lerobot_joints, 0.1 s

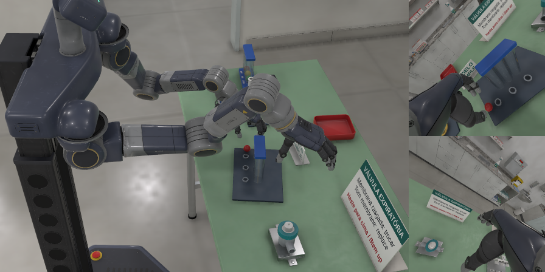R joints -11 87 32 68 -32 -109 -25, 619 -254 1226, 0 0 -100, 100 0 0, 96, tips 15 -12 123, 21 106 124, 4 106 125, -13 107 122, -28 104 102. L joints 56 37 -71 103 27 -76 17, 514 197 901, 0 -1 -100, -99 17 -1, 41, tips 14 -19 125, 24 -74 125, 7 -74 125, -10 -41 66, -21 -39 60. Torso joints 605. Base. Camera 409 -1283 2204, -2 75 -66, 100 2 0
{"right_j1.pos": -11.0, "right_j2.pos": 87.4, "right_j3.pos": 31.5, "right_j4.pos": 68.3, "right_j5.pos": -31.7, "right_j6.pos": -108.7, "right_j7.pos": -24.8, "right_grip.pos": 100, "right_thumb_x.pos": 15.0, "right_thumb_y.pos": -12.0, "right_thumb_z.pos": 123.1, "right_index_x.pos": 21.1, "right_index_y.pos": 105.6, "right_index_z.pos": 124.2, "right_middle_x.pos": 3.9, "right_middle_y.pos": 106.2, "right_middle_z.pos": 125.3, "right_ring_x.pos": -12.5, "right_ring_y.pos": 106.7, "right_ring_z.pos": 121.6, "right_little_x.pos": -28.2, "right_little_y.pos": 104.4, "right_little_z.pos": 102.2, "left_j1.pos": 55.6, "left_j2.pos": 37.0, "left_j3.pos": -70.6, "left_j4.pos": 103.0, "left_j5.pos": 27.4, "left_j6.pos": -75.9, "left_j7.pos": 16.6, "left_grip.pos": 42, "left_thumb_x.pos": 14.4, "left_thumb_y.pos": -18.8, "left_thumb_z.pos": 124.5, "left_index_x.pos": 23.9, "left_index_y.pos": -74.3, "left_index_z.pos": 125.3, "left_middle_x.pos": 6.8, "left_middle_y.pos": -74.5, "left_middle_z.pos": 125.5, "left_ring_x.pos": -9.9, "left_ring_y.pos": -40.5, "left_ring_z.pos": 66.0, "left_little_x.pos": -21.4, "left_little_y.pos": -38.7, "left_little_z.pos": 59.9, "t1.pos": 604.8, "forward.pos": 0.0, "left.pos": 0.0, "turn_left.pos": 0.0}

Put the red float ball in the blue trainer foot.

{"right_j1.pos": -11.0, "right_j2.pos": 87.4, "right_j3.pos": 31.5, "right_j4.pos": 68.3, "right_j5.pos": -31.7, "right_j6.pos": -108.6, "right_j7.pos": -24.8, "right_grip.pos": 100, "right_thumb_x.pos": 14.9, "right_thumb_y.pos": -11.9, "right_thumb_z.pos": 123.1, "right_index_x.pos": 21.1, "right_index_y.pos": 105.6, "right_index_z.pos": 124.3, "right_middle_x.pos": 3.9, "right_middle_y.pos": 106.2, "right_middle_z.pos": 125.3, "right_ring_x.pos": -12.6, "right_ring_y.pos": 106.7, "right_ring_z.pos": 121.6, "right_little_x.pos": -28.2, "right_little_y.pos": 104.3, "right_little_z.pos": 102.2, "left_j1.pos": 56.3, "left_j2.pos": 36.8, "left_j3.pos": -70.6, "left_j4.pos": 103.3, "left_j5.pos": 27.7, "left_j6.pos": -76.1, "left_j7.pos": 16.0, "left_grip.pos": 42, "left_thumb_x.pos": 14.5, "left_thumb_y.pos": -18.5, "left_thumb_z.pos": 124.5, "left_index_x.pos": 23.9, "left_index_y.pos": -74.3, "left_index_z.pos": 125.3, "left_middle_x.pos": 6.8, "left_middle_y.pos": -74.6, "left_middle_z.pos": 125.5, "left_ring_x.pos": -9.9, "left_ring_y.pos": -40.5, "left_ring_z.pos": 65.7, "left_little_x.pos": -21.2, "left_little_y.pos": -38.6, "left_little_z.pos": 60.0, "t1.pos": 604.8, "forward.pos": -0.2, "left.pos": 0.1, "turn_left.pos": 0.0}
